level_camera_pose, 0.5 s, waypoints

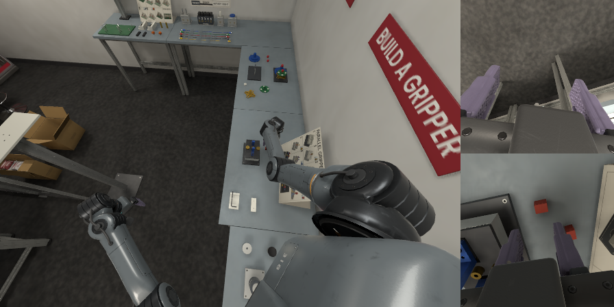R 256 897 529, 0 100 -1, 99 0 -12, 42. L -440 735 74, 0 100 0, 64 0 77, 94. Base. Camera 1851, 0 89 45, 100 0 0
R564724382500600499599500488042 L390684269500600500564500577094 B500500500

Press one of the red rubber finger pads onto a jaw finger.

R567733385500600501599500490042
